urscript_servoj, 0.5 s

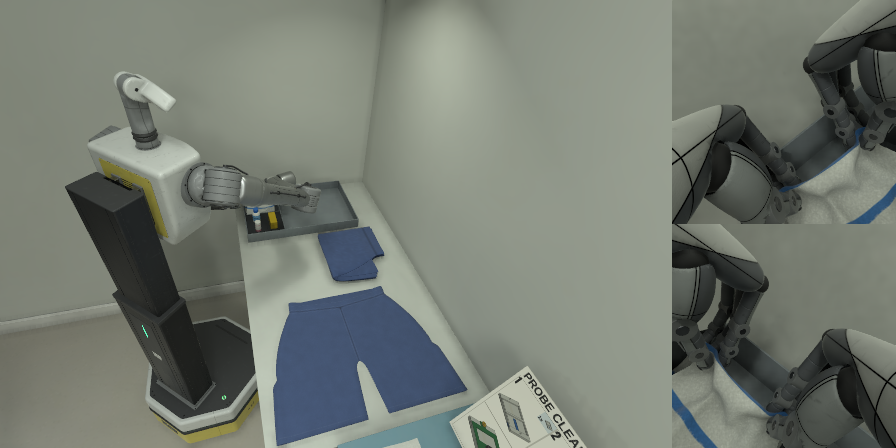R joints 55 25 -79 77 63 -21 8, 664 68 53, 1 25 -97, 51 83 22, 0, tips 16 37 133, 24 51 135, 6 50 135, -11 51 132. L joints 16 16 -48 96 -27 -82 87, 600 135 56, 25 1 -97, -83 -51 -22, 0, tips 16 -37 134, 24 -53 135, 6 -51 135, -11 -51 131. Torso joints 852. Base. Camera -520 -905 1159, 69 33 -65, 48 -87 6
servoj([0.9586, 0.4389, -1.3842, 1.3461, 1.1007, -0.3667, 0.1336]) # right
rq_move(255) # right
set_thumb([0.016, 0.037, 0.133]) # right
set_index([0.024, 0.051, 0.135]) # right
set_middle([0.006, 0.050, 0.135]) # right
set_ring([-0.011, 0.051, 0.132]) # right
servoj([0.2788, 0.2832, -0.8315, 1.6767, -0.4639, -1.4289, 1.5205]) # left
rq_move(255) # left
set_thumb([0.016, -0.037, 0.134]) # left
set_index([0.024, -0.053, 0.135]) # left
set_middle([0.006, -0.051, 0.135]) # left
set_ring([-0.011, -0.051, 0.131]) # left
set_torso([0.852])
set_base([0.000, 0.000, 0.0000])

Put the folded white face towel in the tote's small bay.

servoj([0.9488, 0.4203, -1.3821, 1.3169, 1.0826, -0.3421, 0.1204]) # right
set_thumb([0.016, 0.044, 0.131]) # right
set_index([0.023, 0.045, 0.133]) # right
set_middle([0.006, 0.048, 0.134]) # right
set_ring([-0.011, 0.052, 0.132]) # right
servoj([0.2807, 0.2898, -0.8388, 1.6497, -0.4785, -1.4023, 1.5272]) # left
set_thumb([0.018, -0.056, 0.127]) # left
set_index([0.021, -0.040, 0.130]) # left
set_middle([0.005, -0.045, 0.132]) # left
set_base([0.000, 0.000, 0.0001])
